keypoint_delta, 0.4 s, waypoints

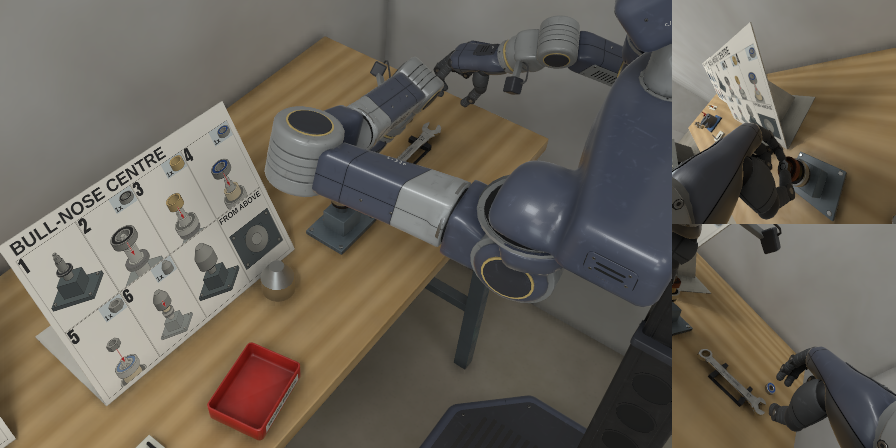R 224 925 1157, -20 96 19, -86 -27 44, 33, tips 15 23 125, 24 71 126, 6 70 125, -10 40 66, -21 40 59. L 10 962 954, -1 100 1, 96 0 26, 5, tips 16 -33 107, 18 -60 109, 6 -45 63, -10 -42 56, -22 -42 51. Base. Camera 1077, 0 75 67, 100 0 0

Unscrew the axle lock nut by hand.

R500500500504500498496498502t500500500i500500500m500500500r500500500l499500500 L502502500492500506513500489t504478486i505524483m500500500r500500500l500500500 B501500500
